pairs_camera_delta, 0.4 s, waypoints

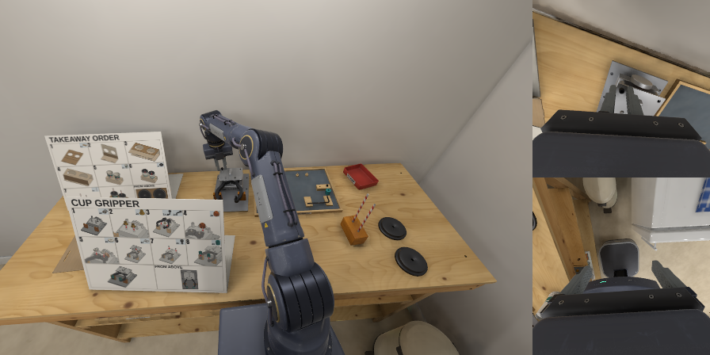R 406 369 241, 0 71 71, 11 70 -70, 110. L -197 -46 895, 0 71 71, 95 -21 21, 18. Base. Head 84 45. Camera 686, 0 -71 -71

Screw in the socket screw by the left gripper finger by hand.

R: position x=+0 y=+0 z=+0 rotation rx=+0.1 ry=+0.0 rz=+0.0 | L: position x=+1 y=-1 z=+0 rotation rx=-0.1 ry=-32.1 rz=-32.0 | base forward=+0 left=+0 turn_left=+0.0
